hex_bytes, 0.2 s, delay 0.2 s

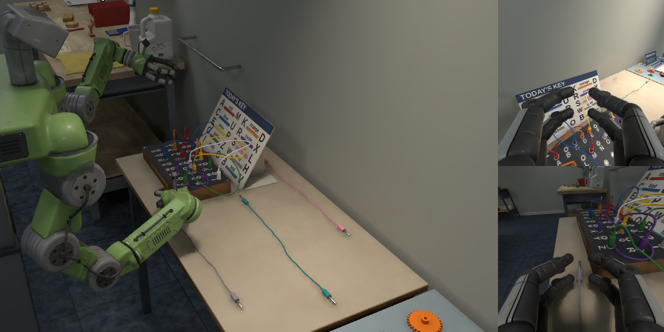R -253 984 1556, -31 38 87, 94 0 33, 21, tips 18 -18 146, 18 18 147, -18 19 147, -18 -19 146. L -267 692 1895, 94 31 -15, -16 -1 -99, 21, tips 18 18 147, 18 -18 147, -18 -19 146, -18 19 147. Base. Camera 1051, 0 49 87, 100 -1 0

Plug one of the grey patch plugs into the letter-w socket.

7797F086D7F57FF812D56800800800800800800800800800800800800800800800800800800D5E800800800800800800800800800800800800800800800
